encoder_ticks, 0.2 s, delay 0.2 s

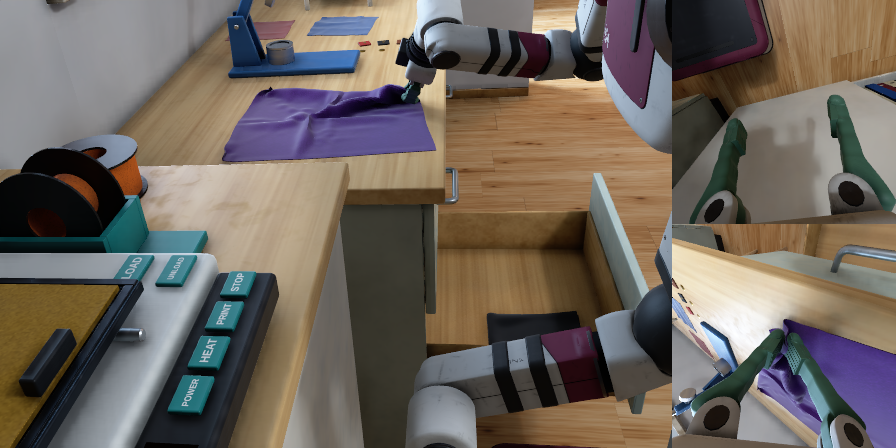R joints -9 41 121 6 -97 17, 341 -508 788, 26 -54 -80, 18 84 -51, 2. L joints -7 -10 79 -11 -73 0, 284 212 514, 0 0 -100, 0 100 0, 100. Torso joints 664. Camera 276 648 1239, 17 -83 -53, -99 -14 -9
1947,2520,3419,2119,944,2238,2,1974,1929,2949,1925,1216,2049,100,664

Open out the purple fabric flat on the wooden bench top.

1946,2520,3419,2118,944,2238,34,1974,1929,2949,1925,1216,2049,100,664
